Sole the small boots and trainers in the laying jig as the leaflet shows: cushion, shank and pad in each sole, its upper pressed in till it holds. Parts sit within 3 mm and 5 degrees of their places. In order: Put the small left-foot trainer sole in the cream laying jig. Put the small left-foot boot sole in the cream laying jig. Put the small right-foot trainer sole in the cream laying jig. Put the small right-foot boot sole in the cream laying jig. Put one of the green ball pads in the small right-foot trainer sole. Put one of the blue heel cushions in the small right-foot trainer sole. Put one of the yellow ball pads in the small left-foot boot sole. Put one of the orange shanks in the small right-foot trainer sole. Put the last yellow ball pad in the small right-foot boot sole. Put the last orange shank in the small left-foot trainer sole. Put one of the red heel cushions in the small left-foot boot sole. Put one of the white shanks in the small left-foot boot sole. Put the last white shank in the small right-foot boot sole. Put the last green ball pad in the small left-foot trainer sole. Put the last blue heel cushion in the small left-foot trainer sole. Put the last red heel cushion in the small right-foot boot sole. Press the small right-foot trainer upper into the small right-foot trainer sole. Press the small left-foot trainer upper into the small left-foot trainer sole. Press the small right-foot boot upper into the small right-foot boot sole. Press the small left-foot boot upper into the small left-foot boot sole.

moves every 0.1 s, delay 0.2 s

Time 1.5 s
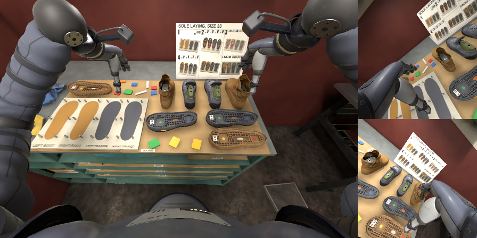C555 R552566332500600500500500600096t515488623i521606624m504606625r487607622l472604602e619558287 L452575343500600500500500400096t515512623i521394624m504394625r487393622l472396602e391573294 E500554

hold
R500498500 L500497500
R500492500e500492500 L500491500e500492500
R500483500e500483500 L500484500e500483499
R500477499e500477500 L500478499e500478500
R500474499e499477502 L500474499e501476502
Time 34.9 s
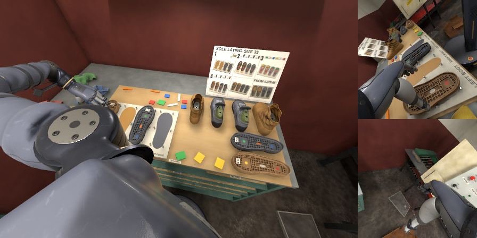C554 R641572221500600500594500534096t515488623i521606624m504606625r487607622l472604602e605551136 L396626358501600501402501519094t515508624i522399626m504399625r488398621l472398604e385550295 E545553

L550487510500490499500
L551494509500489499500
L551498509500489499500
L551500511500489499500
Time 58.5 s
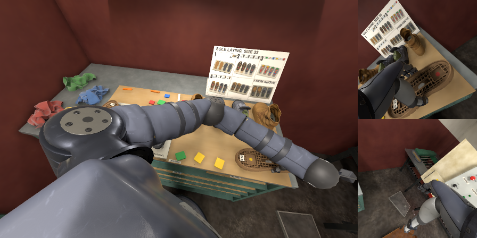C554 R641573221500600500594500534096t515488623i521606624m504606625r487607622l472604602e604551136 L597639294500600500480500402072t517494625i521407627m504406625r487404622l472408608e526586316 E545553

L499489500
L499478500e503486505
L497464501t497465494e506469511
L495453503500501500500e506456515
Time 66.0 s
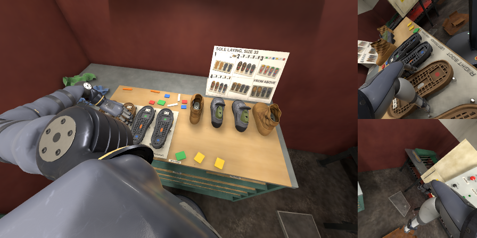C554 R641572220500600500594500534096t515488623i521606624m504606625r487607622l472604602e604551136 L421649352499600504403499523096t515509624i521397625m504398625r488398621l472400604e386576287 E545553

hold
L500495500
L500487500t502500500i500496498
L500476500t502501500
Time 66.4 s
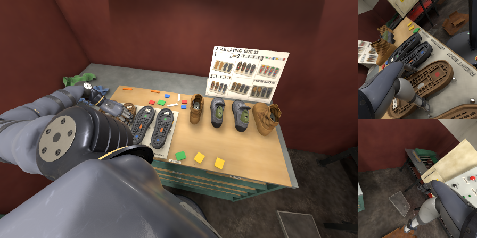C554 R641572221500600500594500534096t515488623i521606624m504606625r487607622l472604602e604551136 L421649352499600504403499523092t515507624i521402627m504398625r488398621l472399604e386576287 E545553

L501465500t500501500
L501464500i500496499
L500472500
L500483500
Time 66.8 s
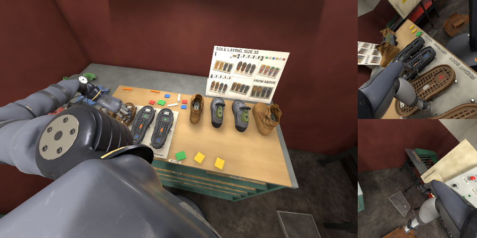C554 R641572220500600500594500534096t515488623i521606624m504606625r487607622l472604602e604551136 L421639352499600504403498523093t516508624i521403627m504398625r488398621l472399604e385572285 E545553

hold
hold
hold
hold
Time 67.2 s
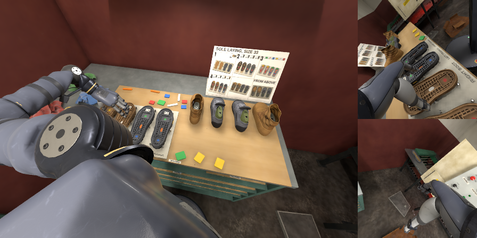C554 R641572221500600500594500534096t515488623i521606624m504606625r487607622l472604602e604551136 L421630352499600504403498523094t516508624i521399626m504398625r488398621l472399604e384569284 E545553

Lm500502500
Lt500501500i499498499m500515499r500508501l500501501
Lt499502500i496497499m501539486r500531495l502520505
Lt499503499i495496498m502551464r501557470l506550496
Lt500503499i496495498m502539453r502550453l507558469
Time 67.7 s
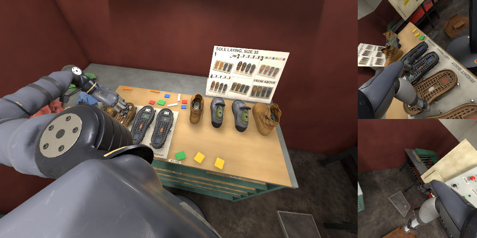C554 R641572221500600500594500534096t515488623i521606624m504606625r487607622l472604602e604551136 L421631352499600504403499523085t515509624i519399626m504418622r488411622l473405607e384569284 E545553

Lm502517466r502525454l503537452
L500499500r501504475l501511465
Lm500500496r501500491
Lr500500498l501500498
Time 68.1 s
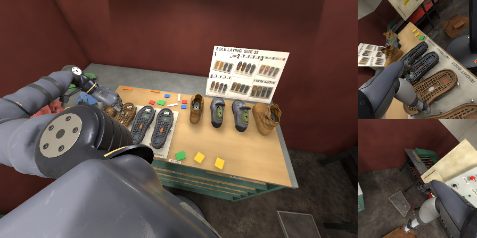C554 R641572220500600500594500534096t515488623i521606624m504606625r487607622l472604602e604551136 L421631352499600504403499523071t515512623i515395624m506456576r490460569l478462565e384569284 E545553

L505501497500502499500t500499500i500501500m500500499r500500498l501500498
L513503492500505499500
L524504487499508500500t500495502i500502501r500500499l500499497
L534505483499512501500t500497501i499500500l500500499e501502505
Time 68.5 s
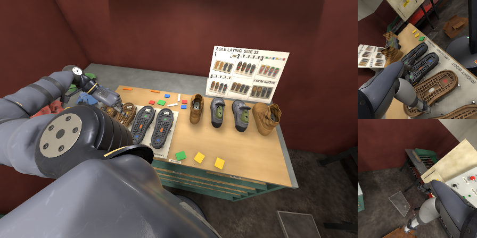C554 R641572220500600500594500534096t515488623i521606624m504606625r487607622l472604602e604551136 L423631351500600504403499526070t515511623i515397625m506456574r490460567l479462562e384569284 E545553

L541506479500515500500t500494501i500501500l500499498
L543508476500516500500t500488502i500509502m500500499r500500499l500499498
L544509476499516500500t499495500i500505500m500501500r500501500l500499499
L546508476499516499500t499500500i500502500m500500501r500501500e506500524
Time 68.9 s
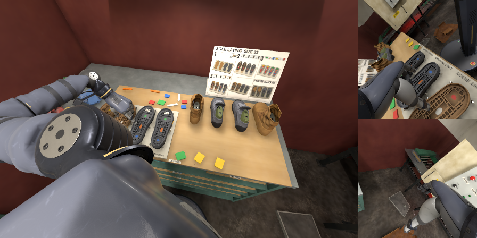C554 R641572221500600500594500534096t515488623i521606624m504606625r487607622l472604602e604551136 L439633343500600503410499544062t515505625i515400625m506456574r490460566l479461560e384570286 E545553

L546508477499516499500t500493501i500507501m500500499r500500499l500500499e508499529
L546508477499516500500t500499500i500501500m500499500r500499500l500500501e511494537
L546508477500516500500t500495498i500501499e517483548
L546508477500516500500t500498496i500499499m500500501r500500501e525472558
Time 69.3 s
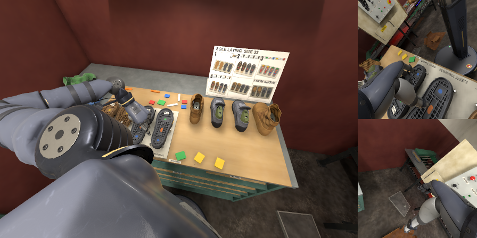C554 R641572221500600500594500534096t515488623i521606624m504606625r487607622l472604602e604551136 L462638330500600502426499567050t515497626i515409627m506456574r490460565l478461559e388567301 E545553

L546508476499516500500t500496496i500507493e537473564
L546508476499516500500t500496493i500504497e545482561
L547509476499516499500t500497494i500505493e553491555
Re500500500 L546509475499516499500t500496493i500504492e557501549
